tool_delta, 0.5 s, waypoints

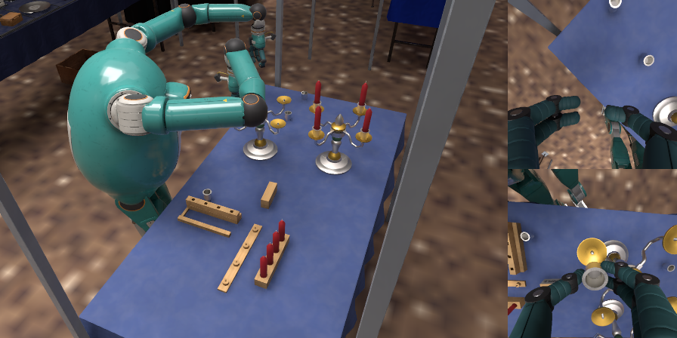R -70 868 1327, 1 100 3, 29 -3 96, 19, tips 0 -17 145, 12 20 146, -12 18 146. L 7 916 1756, 0 100 0, 37 -1 -93, 30, tips 0 24 129, 12 -23 130, -12 -23 130. Base. Camera 1883, -1 66 75, 100 2 0

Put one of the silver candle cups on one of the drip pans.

R519499517501501500485t500522489i500480492m500481492 L500500500500500500499t500500500i500500500m500500500 B500500500
